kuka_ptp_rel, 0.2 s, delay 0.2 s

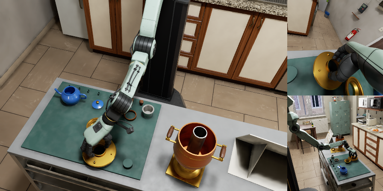R joints -4 37 59 -28 -69 49, 805 -26 52, 1 -1 -100, 76 -65 2, 51, tips 20 20 149, 31 90 150, 8 89 150, -13 51 67. Torso joints 691. Base. Camera 1274 298 1093, -61 -18 -77, -33 94 4

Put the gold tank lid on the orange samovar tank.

PTP_REL {A1 -0.06, A2 -0.06, A3 0.38, A4 0.03, A5 -0.30, A6 -0.10}
GRIP(36.0)
